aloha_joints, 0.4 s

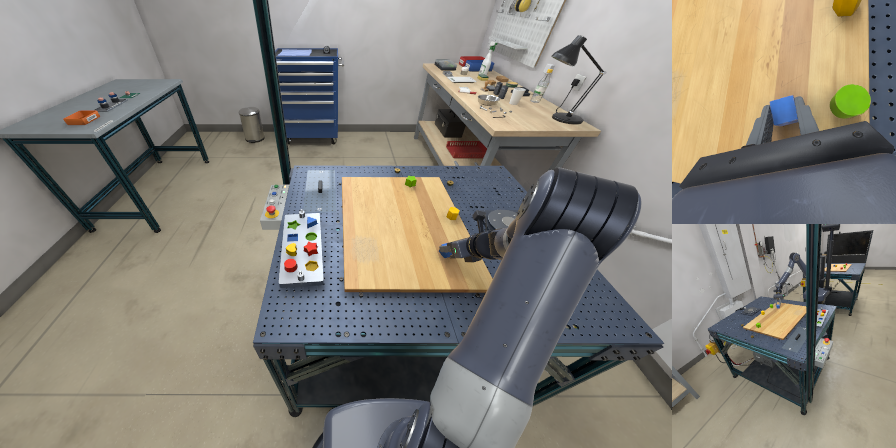R joints 34 48 86 63 36 78, 593 -216 56, 62 21 -75, 31 -95 0, 33. Torso joints 480. Base. Head 0 43. Camera 24 153 691, 73 0 -68, 0 -100 0
[0.588, 0.843, 1.496, 1.108, 0.621, 1.355, 0.30, 0.480, 0.000, 0.000, 0.000, 0.001, 0.750]

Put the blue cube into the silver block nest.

[0.587, 0.800, 1.492, 1.049, 0.648, 1.422, 0.01, 0.480, 0.000, 0.000, 0.000, 0.001, 0.750]
